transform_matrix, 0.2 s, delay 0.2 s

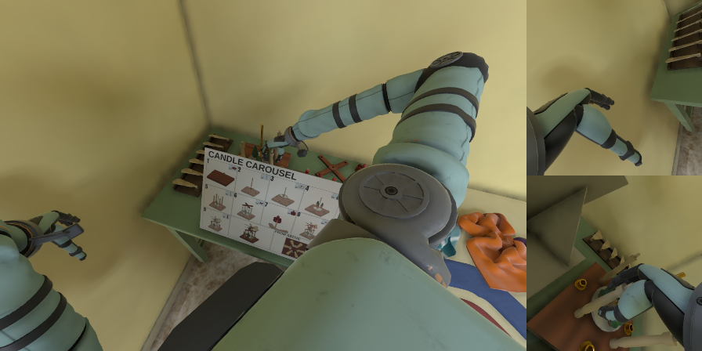R 404 -402 142, 5 5 -100, 85 52 6, 30, tips 12 18 105, 21 61 106, 6 60 106. L 441 154 227, 0 0 -100, -100 0 0, 81, tips 13 10 103, 18 -89 104, 3 -90 105. Base. Head -41 49. Camera 84 -54 628, 45 -43 -78, -66 -75 4
right matrix: -0.520 0.853 0.046 0.404 0.854 0.518 0.049 -0.402 0.017 0.065 -0.998 0.142; gripper: 0.030; thumb: 0.012 0.018 0.105; index: 0.021 0.061 0.106; middle: 0.006 0.060 0.106
left matrix: 0.001 -1.000 -0.003 0.441 -1.000 -0.001 0.002 0.154 -0.002 0.003 -1.000 0.227; gripper: 0.081; thumb: 0.013 0.010 0.103; index: 0.018 -0.089 0.104; middle: 0.003 -0.090 0.105
base: 0.000 0.000 0.000
head: -0.719 0.850

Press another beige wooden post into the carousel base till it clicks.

right matrix: -0.520 0.854 0.018 0.404 0.854 0.519 0.030 -0.400 0.016 0.031 -0.999 0.151; middle: 0.006 0.061 0.106
left matrix: 0.001 -1.000 -0.002 0.441 -1.000 -0.001 0.001 0.154 -0.001 0.002 -1.000 0.227
